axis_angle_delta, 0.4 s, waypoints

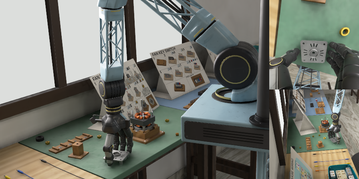R 535 -15 827, 0 0 -100, 6 -100 0, 95, tips 0 -61 176, 30 57 178, 0 58 178, -30 58 178. Base. Camera -184 1257 1524, 42 -86 -29, -90 -42 -6

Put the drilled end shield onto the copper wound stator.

gripper: 8.3; thumb: 0.0 0.4 0.0; index: 0.0 -0.8 0.0; middle: 0.0 -0.8 0.0; ring: 0.0 -0.8 0.0
base: 0.0 0.0 0.0
